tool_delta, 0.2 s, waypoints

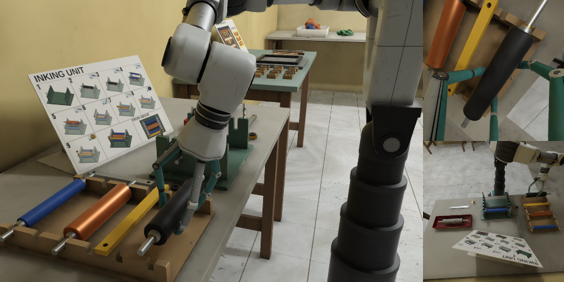R -70 382 602, -33 94 12, 89 35 -31, 66, tips 0 -23 200, 42 25 200, -39 24 200. Camera 457, 0 37 93, 100 0 0

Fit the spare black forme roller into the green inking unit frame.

R500492477505500500485t500510496i501496500m503493499
